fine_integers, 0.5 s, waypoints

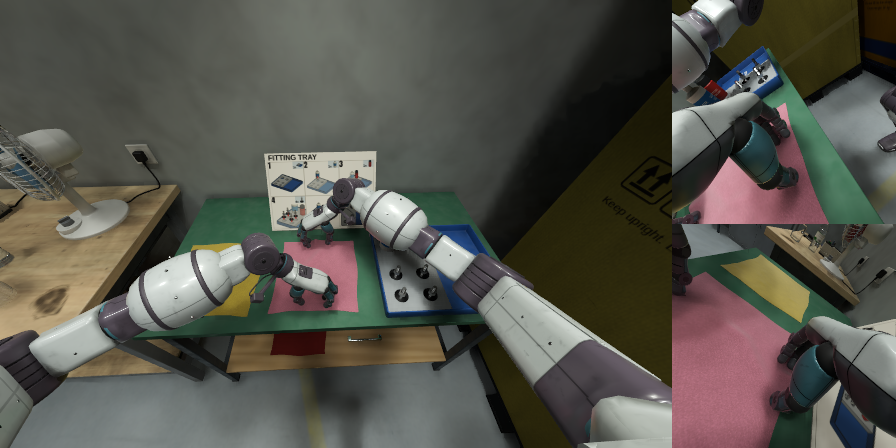R 713 44 21, 0 1 -100, 1 100 1, 52, tips 21 16 153, 34 89 155, 9 88 155. L 477 46 21, 0 -2 -100, 0 100 -2, 54, tips 21 -16 153, 34 -92 155, 9 -88 155. Base. Head -3 46. Camera 161 -4 680, 70 -3 -72, -5 -100 0
71277,4394,2070,97,31409,178,5190,2074,1607,15331,3369,8875,15511,948,8799,15476,47748,4553,2063,69,-31384,250,5404,2090,-1594,15294,3391,-9244,15510,857,-8832,15457,0,0,0,-483,8000

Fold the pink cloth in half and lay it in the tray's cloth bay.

71279,5250,1619,90,31433,231,3515,2178,1745,15337,3368,8713,15515,952,7728,15497,47839,3719,1661,50,-31368,264,3771,2179,-1754,15297,3387,-9164,15401,855,-7950,15451,-5,20,0,-493,7996
